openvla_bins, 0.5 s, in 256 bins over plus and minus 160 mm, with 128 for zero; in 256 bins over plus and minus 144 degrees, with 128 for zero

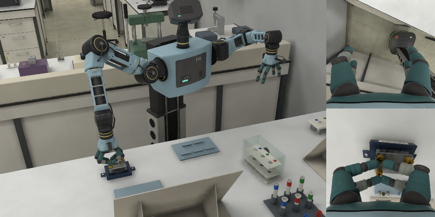R -226 243 1525, 9 93 36, 93 -21 31, 5, tips 19 -10 109, 19 11 109, -19 6 107, -19 -5 107. L 566 -169 1882, 4 87 48, -81 31 -50, 112, tips 19 66 131, 19 -66 131, -19 -66 131, -19 66 131. Base. Camera 988, -4 -88 -48

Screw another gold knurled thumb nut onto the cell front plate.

112 126 135 130 176 154 0 128 128 128 128 128 128 128 128 128 128 128 128 128 128 128 128 128 128 255 128 128 128 128 128 128 128 128 128 128 128 128 128 128 128
